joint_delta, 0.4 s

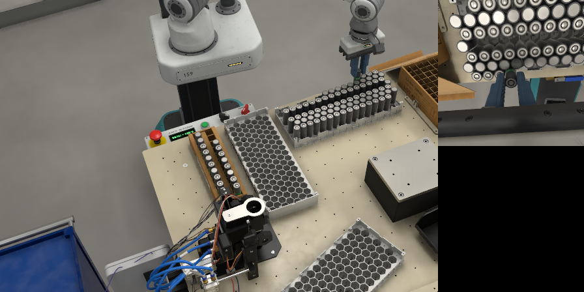R joints -49 32 96 0 52 41, 425 422 98, 0 0 -100, 14 -99 0, 17. Torso joints 430. Camera 1484 -107 1144, -65 6 -76, 21 97 -9

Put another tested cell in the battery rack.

R500504505500491500494
